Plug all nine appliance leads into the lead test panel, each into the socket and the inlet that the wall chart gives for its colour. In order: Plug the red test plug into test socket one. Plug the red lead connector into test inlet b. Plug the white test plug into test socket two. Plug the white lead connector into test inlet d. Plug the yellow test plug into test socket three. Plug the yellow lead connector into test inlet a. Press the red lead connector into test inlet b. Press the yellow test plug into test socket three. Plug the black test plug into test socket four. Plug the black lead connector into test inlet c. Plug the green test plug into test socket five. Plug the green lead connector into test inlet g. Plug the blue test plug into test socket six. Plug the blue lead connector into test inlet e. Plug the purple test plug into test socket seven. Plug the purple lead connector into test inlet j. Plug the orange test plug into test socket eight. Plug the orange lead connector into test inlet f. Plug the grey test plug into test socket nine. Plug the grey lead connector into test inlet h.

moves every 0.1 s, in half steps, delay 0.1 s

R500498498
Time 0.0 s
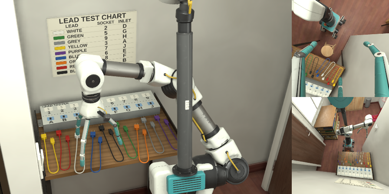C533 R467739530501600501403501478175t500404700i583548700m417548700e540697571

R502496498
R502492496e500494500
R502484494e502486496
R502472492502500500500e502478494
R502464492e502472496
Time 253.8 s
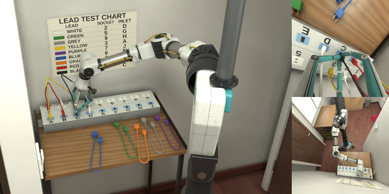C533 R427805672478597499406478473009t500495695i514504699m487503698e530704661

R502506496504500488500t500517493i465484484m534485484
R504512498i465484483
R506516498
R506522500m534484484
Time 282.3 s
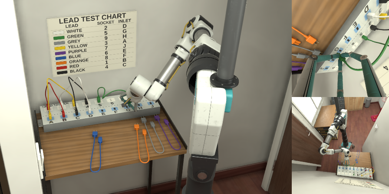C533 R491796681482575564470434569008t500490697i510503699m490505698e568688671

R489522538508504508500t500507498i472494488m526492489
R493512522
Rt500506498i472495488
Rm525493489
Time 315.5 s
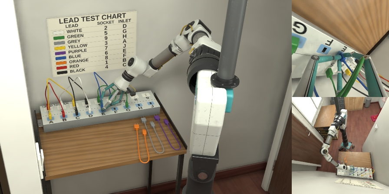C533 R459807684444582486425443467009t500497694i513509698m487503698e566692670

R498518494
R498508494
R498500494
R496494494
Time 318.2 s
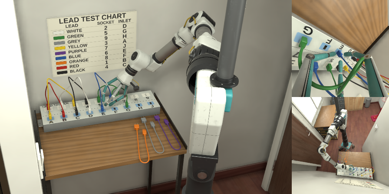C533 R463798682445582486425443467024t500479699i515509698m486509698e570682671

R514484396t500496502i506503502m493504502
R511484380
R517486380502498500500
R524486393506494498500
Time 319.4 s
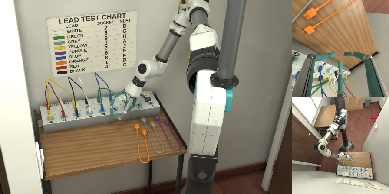C533 R479794649454589494430459441029t500479700i518510699m482511699e561655669

R564496509546456479500
R568494512546454479500
R572496512546454479500
R572496512546454479500
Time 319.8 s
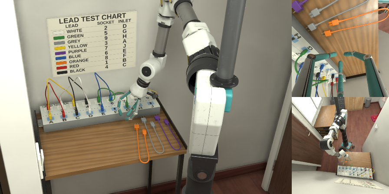C533 R490794652464593507445485418029t500479700i518510699m482511699e538640660

R572498512548456479500e370490431
R572498516548456479500e395512444
R576500518548456479500e419530462
R579504524548456479500e438546479
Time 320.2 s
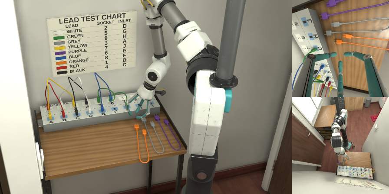C533 R502794655471593523468514406029t500479700i518510699m482511699e516636648

R579508526548454479500e454566495
R575518534550454479500e472582517
R573532544550454481500e501600542
R569546554548456481500e568606582
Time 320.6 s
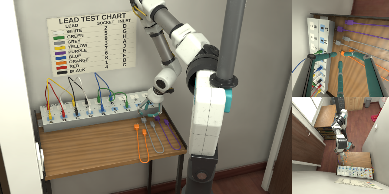C533 R514795662473587541496541409029t500479700i518510699m482511699e507645645

R566558565544458483500e647606615
R562566573540462483500e709602623
R556574575538466485500e739606607
R544568567530472487500e716596571
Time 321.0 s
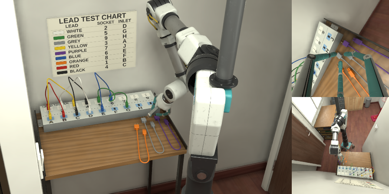C533 R524805674470578554521561423029t500479700i518510699m482511699e524661661

R531556555524480491500e679580542
R519534536514486494500e616550517
Re564528507
hold
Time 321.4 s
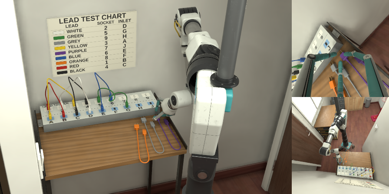C533 R529813684467573560532569435029t500479700i518510699m482511699e555675671

hold
hold
hold
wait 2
R500498500
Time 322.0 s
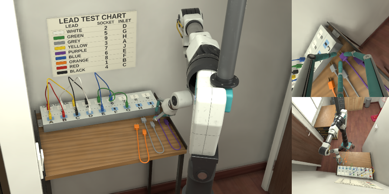C533 R529814684467573560533569435029t500479700i518510699m482511699e558676671

hold
hold
R500498498
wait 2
R498502498502502500500t500499500i502501501m499501501
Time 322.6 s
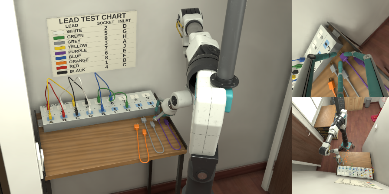C533 R528814684467573560533569435029t500479700i518510699m482511699e557676671

R496508500t500496500i504503501m496502501e544520501
R496518500500504502500t500496500m497502500e574534500
R498524502e594542496
R500524502
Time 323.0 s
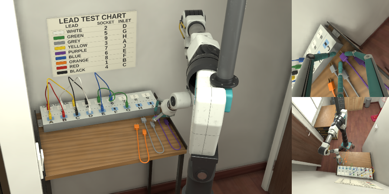C533 R528815684468572561533569435036t500476700i521512700m479512700e563679672

R500518502500500500500
hold
Ri501501500m498503501
hold
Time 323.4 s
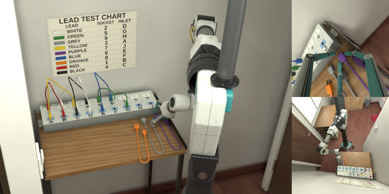C533 R528818685468572561531569435034t500475700i521511700m480509699e574684671

Ri501503500m497506501
Rm497507501
Ri502504500m496508501
Rt500506500i495499500m503502501
R502502502t500511500i491496501m504501501
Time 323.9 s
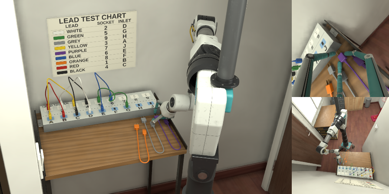C533 R527819685467573561532569435034t500475700i521511699m480508698e574684671

Rt500505500
R502500504t500505500i501502500m500503500
R502496500t500504498i494499497m508500498
R502494500t500511496i486494494m516495495
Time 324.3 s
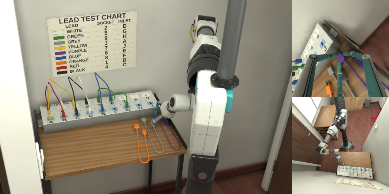C533 R527819685467573561532569435023t500485700i517508700m481507699e574684671

R502486496t500515494i477488491m524490491e480488504
R500476496t500513495i475488490m525489490e464474507
R492456492t500509497i474490490e438454507
R480432488m525490490
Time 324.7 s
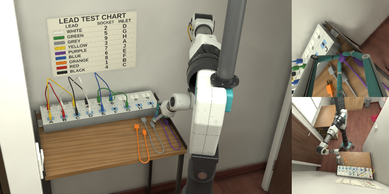C533 R528817685467573561532569435014t500493696i516505699m484505698e571682671

R464414487m525491490e418412498
R448406489500500502500t500507497e436404493
R438410489498502506500m526492490
R434418488496502510500
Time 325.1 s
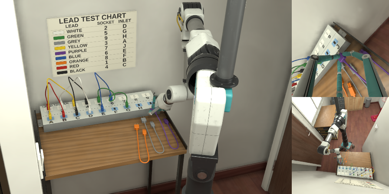C533 R521804684467573560531569435014t500493696i516505699m484505698e558669671

R430426486494504512500i473491489
R426430484492506514500
R424432484490506516500i473492489
R426432484486502518500m527492490
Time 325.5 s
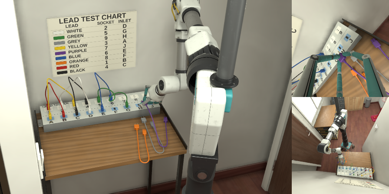C533 R509792681463573558525568431014t500493696i516506699m484505698e551656668

R426434484480500520500t500506498
R428434484475500523500m527493490
R428434482471500525500e525426477
R432432480465502525500i472492489
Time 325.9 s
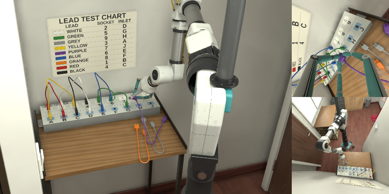C533 R496782678456574550517562423014t500494695i516506699m484505698e550644665

R432430480459502525500
R434428482451506525500i472493489m528493490
R442430487447508525500
R454436491442514521500t500505499m528494490
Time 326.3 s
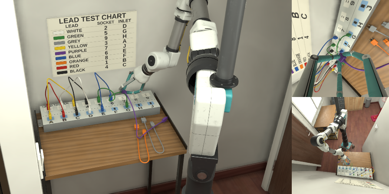C533 R484771674446577533507544410014t500494695i516506699m484506698e558633661

R468446497440516519500i472494490
R476454503440520515500m527494490
R484464508440524511500i472494489
R492470512442526509500t500504499
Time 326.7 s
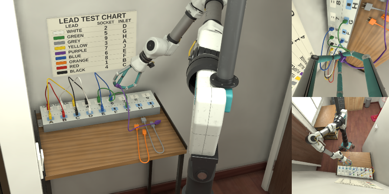C533 R478763673440579513495512401014t500494696i516506699m484506698e579636662

R500476518442530507500
R507482524444532505500i471494489
R511490532444534503500t500503499i471495489
R513498540446536503500
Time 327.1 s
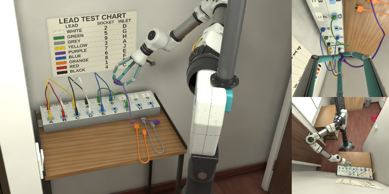C533 R478759676438578497478479405014t500494696i516506699m484506698e592645662

R515506548448538501500
R517514554450540501500
R519522560450542499500t500502499m528494490
R518528566452544499500
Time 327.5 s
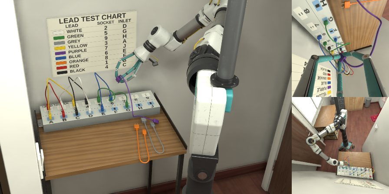C533 R480761683436576487459452422014t500494696i516506699m484506698e595652663

R518538572454542499500
R516548578456540499500i470495489
R514560580462538499500t500502500m528495490
R510568578468536499500
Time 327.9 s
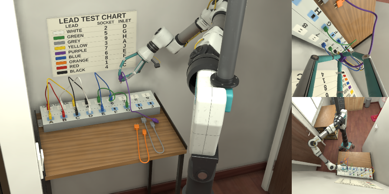C533 R483768695433572482443435450014t500494696i516506699m484506698e592658666

R508576570476530497500t500501500
R505582562482526496500i470496489
R505588552490518496500
R505592542496512498500
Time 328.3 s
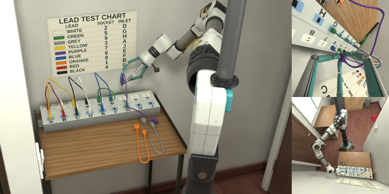C533 R483781707432571483435430470014t500494696i516506699m484506698e584668669

R505588532
R500578520
R498560512t500501500i470496488
R498544504
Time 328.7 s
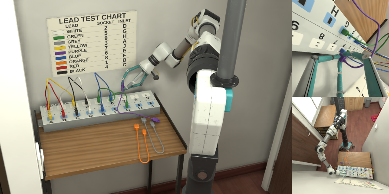C533 R484795713431571484434430473014t500494696i516507699m484506698e576679671

R502528500
hold
R504504498
hold
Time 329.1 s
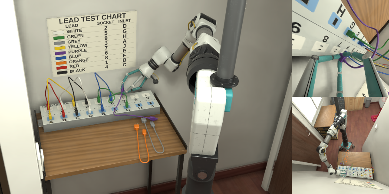C533 R483801714431571485434430473014t500494697i516507699m484506698e572683671

Rt500501500m529496489
hold
Rt501500500
R500496496498500500500
R500496496498500496500
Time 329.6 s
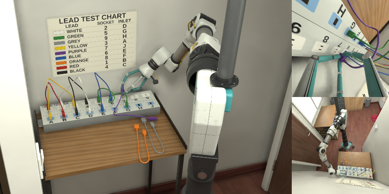C533 R483801714431571485434430473014t500493697i516507699m484506698e572684671

R498498496500500490500
R496500496500500484500
R498502496500500482500
R498502496500500484500
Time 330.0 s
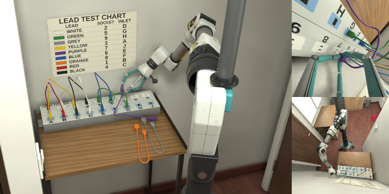C533 R483801713435574484431433473014t500493697i516506699m484506698e572684671

R498502496
R498502498
R500504498
R500504498
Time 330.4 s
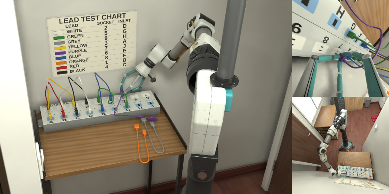C533 R483803713440578484426438473014t500493697i516506699m484506698e571684671

R502504498
R502504498
R504506498m530496489
R502508498
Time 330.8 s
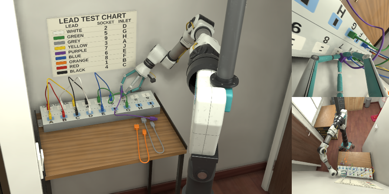C533 R483803714440578484426438474015t500493697i515507699m484506698e570685671

R502506498
Rt500508496i476487491m523488491
hold
Rm524488491
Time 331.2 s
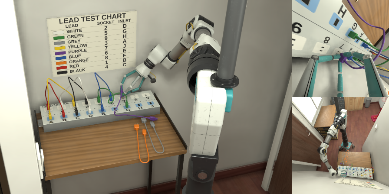C533 R483804714440578484426438473014t500495696i516508699m484507698e570686671

Rt500505498i475489490m525490491
hold
R500498498i474490490
R500492498
